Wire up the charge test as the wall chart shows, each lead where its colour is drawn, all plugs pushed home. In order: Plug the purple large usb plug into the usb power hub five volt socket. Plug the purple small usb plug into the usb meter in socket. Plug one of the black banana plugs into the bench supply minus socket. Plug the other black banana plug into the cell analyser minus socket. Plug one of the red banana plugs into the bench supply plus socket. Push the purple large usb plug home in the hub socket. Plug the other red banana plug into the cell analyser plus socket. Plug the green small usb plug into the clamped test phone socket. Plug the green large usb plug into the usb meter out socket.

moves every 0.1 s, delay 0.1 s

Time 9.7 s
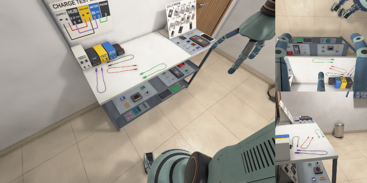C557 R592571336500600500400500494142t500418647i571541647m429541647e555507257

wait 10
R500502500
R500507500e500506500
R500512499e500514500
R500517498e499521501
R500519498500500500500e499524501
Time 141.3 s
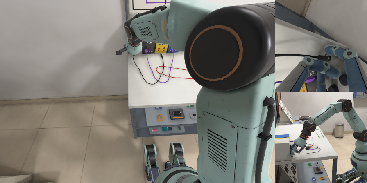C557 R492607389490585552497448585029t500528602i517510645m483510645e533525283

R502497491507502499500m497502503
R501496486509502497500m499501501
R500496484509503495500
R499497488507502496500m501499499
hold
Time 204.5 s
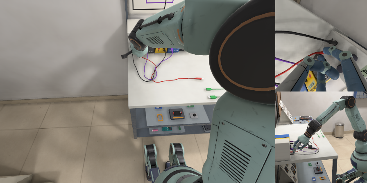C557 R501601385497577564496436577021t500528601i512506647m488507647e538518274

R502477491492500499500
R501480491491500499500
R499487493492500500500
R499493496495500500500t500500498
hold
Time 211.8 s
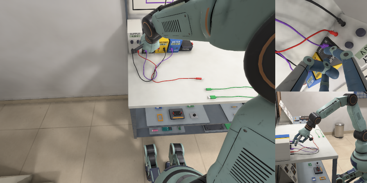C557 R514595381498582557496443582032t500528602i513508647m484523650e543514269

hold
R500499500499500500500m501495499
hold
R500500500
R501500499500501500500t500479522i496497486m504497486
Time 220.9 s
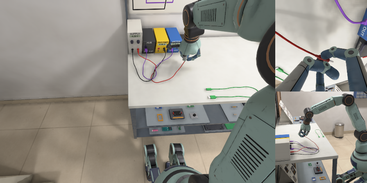C557 R564601367525595519551470581016t500528600i510502629m490502629e550516272

R482499512499481498500
R481500511498481497500
R479500510499482497500
R476500510499482497500
R472500509499482496500
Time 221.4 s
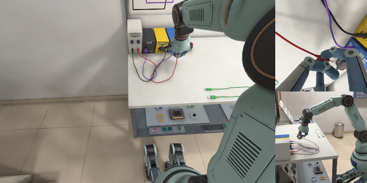C557 R553601373523594525518471594016t500528600i510502629m490502629e547517275

R471501509499482496500
R469503511500483495500
R467507514500485495500
R472511517500491496500
R480512517501497497500
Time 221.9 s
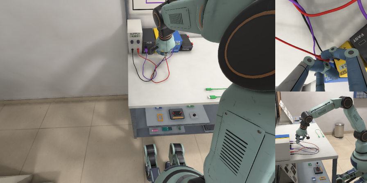C557 R538603379523593530490472595016t500528600i510502629m490502629e543520278

R487510513501500498500
R492507509500501499500
R497504505500501499500
hold
R500500500
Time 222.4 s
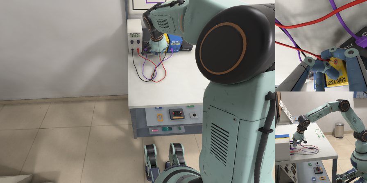C557 R533607385526592530489472595016t500528600i510502629m490502629e539526285

hold
hold
R501502502
R502503505500499501500
R502502506
R502501505500499500500
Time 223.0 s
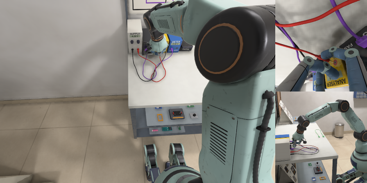C557 R533608386525592530489472595016t500528600i510502629m490502629e539526286

R501501504
R500501503
R500500503
R500500503
R500501503
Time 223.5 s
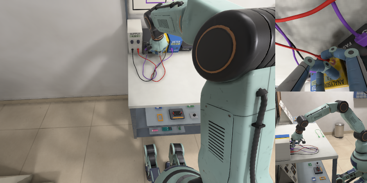C557 R533608388525592530488472595016t500528600i510502629m490502629e539528288

R500501503
hold
hold
hold
R500499501503499500500
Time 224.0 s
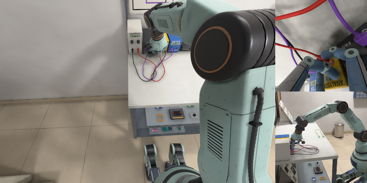C557 R533608389525592530488472595016t500528600i510502629m490502629e539528289

R500498501506498500500
R500497502506498500500
R500497503505498501500
R500497505504499501500
R500498505
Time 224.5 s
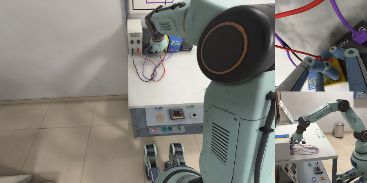C557 R533607390524589540485463592016t500528600i510502628m490501628e540525286

hold
hold
hold
Rt500500502i510505504m501500500
Ri512509508
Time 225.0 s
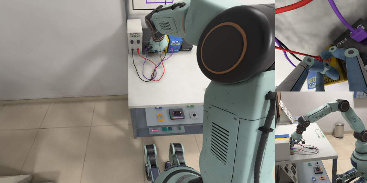C557 R533607391523589540485463592017t500528601i511502628m490501628e540526286

Ri511511508
R499501501t500500498i512511507
Ri509507506
Ri510508505
Ri509509505
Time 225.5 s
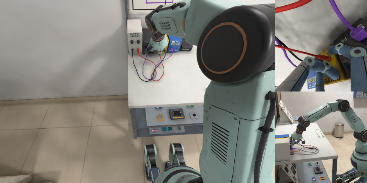C557 R533607391523589540485462591027t500528600i525511639m490501628e540526286

Ri509511504
Rt500500501i508512504
Rt500500502i507513504
Rt500500502i506514503
Ri505514503
R499501502t500500501i504513502
R500500499503500500500t500500498i503512501
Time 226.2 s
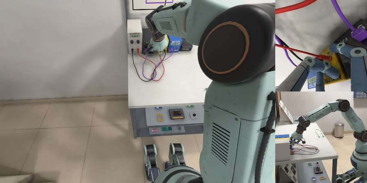C557 R533607391523589540484462591030t500528602i527514642m491501629e540525286

R500500495507499500500i502511500
R500499492508499504500i500507498
R500498491508499507500i498500497
R501498494508499509500i498492497m500500499
R500498496508499510500t500500501i498492502
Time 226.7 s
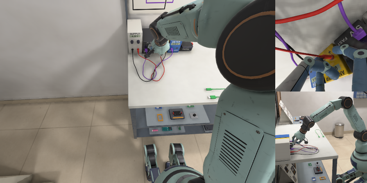C557 R533606388514583553486448585031t500528600i527519640m491501628e543519277

R500499497507499511500t500500502i496493503
R499499497507499511500t500500502i494495502
R500498497506500509500i496498503
R500498498505500508500
R500499499503500505500i500501503
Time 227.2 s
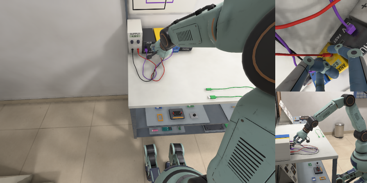C557 R533605386499577563496437577026t500528602i523513644m491501628e546515271

Rt500500498i500501502
hold
Ri500500501
Ri494496501m509499501
Rt500500501m505501503
Rm503501504
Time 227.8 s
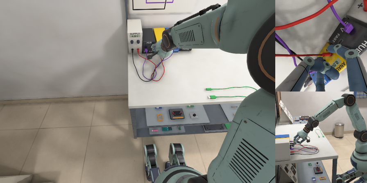C557 R533605386498577564497436577023t500528600i521512647m494501629e546515271

Rt500500502m498502505
Rm497502505
Rm497503506
Rt500500498m496504506
Rm495505506
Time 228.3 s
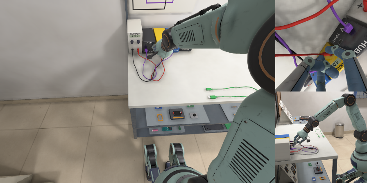C557 R533605386498577564497436577020t500528602i517510647m495502634e546515271

Rm493507507
Rm491509507
Rm490510507
Rt500500501m491508507
Rm493506506
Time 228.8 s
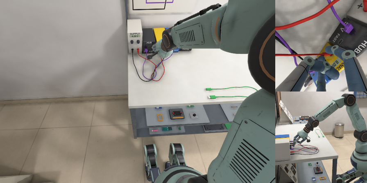C557 R533605386498577564497436577024t500528600i517510647m490506638e546515271

Rt500500502m495505505
Rm497500504
R500500499m499499503
R500500498m499499503
R500500498m500499501
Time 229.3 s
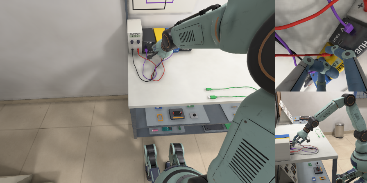C557 R533605386498577564497436577029t500528602i517510647m483511646e546515271

hold
hold
hold
Ri487493495m512493496
Ri485491492m515491492
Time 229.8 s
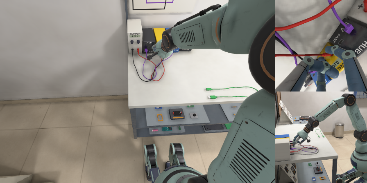C557 R533605386498577564497436577026t500528602i515508646m485509646e546515270

Ri485491491m514491492
Ri485492490m515492490
Ri485494490m515494490
Ri484496490m516495490
R500500498t500500498m516496490
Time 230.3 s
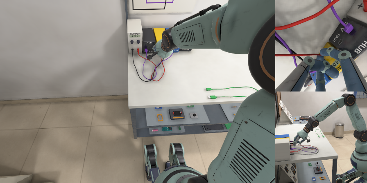C557 R533605386498577564497436577014t500528603i508502642m492502642e546515270

hold
hold
hold
R500500500
R500499503
R500499505
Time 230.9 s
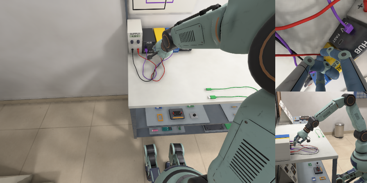C557 R533605386498577564497436577013t500528600i507500642m492501642e546515271

R499499506
R499499508
R499499509
R500499509501500500500
R500499509t500499499
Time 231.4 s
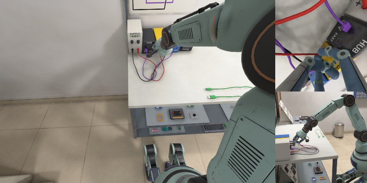C557 R533604389498577564497436577015t500528601i507495639m492495639e546516273

R499499510
R499500511
R499499509501500500500
Rt500501501
hold
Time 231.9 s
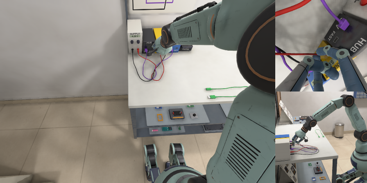C557 R533604391499577564497436577018t500528600i507492638m492492638e546517274

hold
R500502498
R500504490
R500504491
R500502496
hold
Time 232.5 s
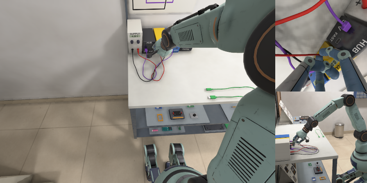C557 R533605388498576565497435576013t500528601i507500641m492500642e546516272

hold
Ri510506503m491505501
Rm493504499
Rt500500501i510505502m492504499
Rt500500502i506504502m495503502
Ri499501502m501501503
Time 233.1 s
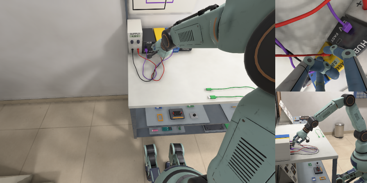C557 R533605388498576565497435576025t500528601i517506644m485505641e546516272

Ri496500502m506500502
Rt500499498i495499501m506500502
Rm503501502
Ri498500500m500501503
Rt500500499m502501502
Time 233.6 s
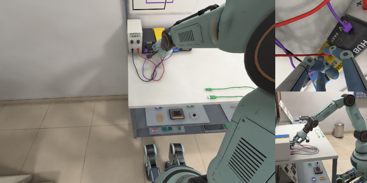C557 R533605388498576565497435576021t500528600i513507646m487507647e546516272

Rm503501502
Rt500500501
R500499500
R500494499t500501502m503499498
R500488497i499500500m501500497
R501480492496500500500m498501498
R502476489492500500500m498500499
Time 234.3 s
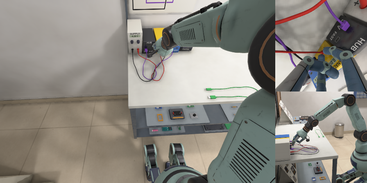C557 R533602387498576565497435576020t500528602i512507646m490507647e547515270

R501480490490500500500m499500500
R500487493492500500500t500499499m500499501
R499494496495500500500m500500501
hold
hold
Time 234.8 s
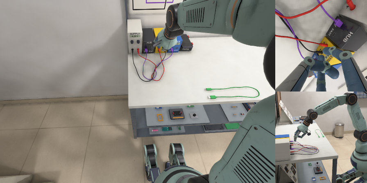C557 R533593382498584554497446584021t500528601i512507646m488507647e547513267

R500500500
R501500500t500489515i494496490m507496489
R503499498500498500500t500463529i504502487m496502486
R506499495499495500500t500455528i511507491m489506491
R511498490498491500500t500467516i511507495m489507495
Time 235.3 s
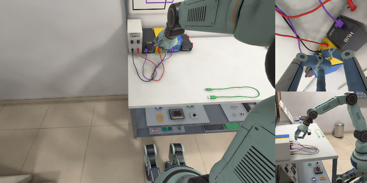C557 R534593381496585553494447584006t500497627i513507635m487507635e548513266

R516497485498488499500t500481507m494504498
R520496482498485499500
R523497479497483499500t500496500
R524497480497483499500
R524496480497482499500
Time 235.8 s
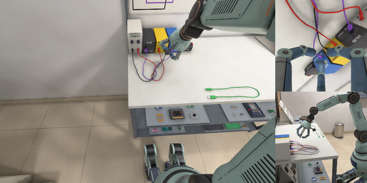C557 R544592372485587548473450582028t500478633i519511633m481511633e550510260

R522495481497482499500
R522497480497482498500
R522498479497482498500
R522499479497482498500
R522501479497482498500
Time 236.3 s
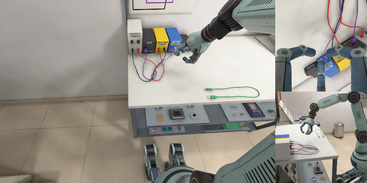C557 R557590359472589535443455568028t500478633i519511633m481511633e552509257

R522503480497483497500
R522504480497483497500
R522504480497482497500
R523506480498482497500
R523509479498483497500
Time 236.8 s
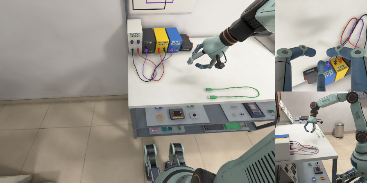C557 R567591349467592522423460550028t500478633i519511633m481511633e554510258

R523510479498483497500
R522510480498482497500
R521510480498482497500
R521510480499482497500
R522511479499482497500
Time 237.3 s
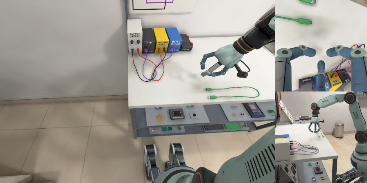C557 R581597336467594507408466519028t500478633i519511633m481511633e558511261

R521511480499483497500
R519510482499484497500
R516508484499487497500
R512506488500491498500
R508504493500494498500
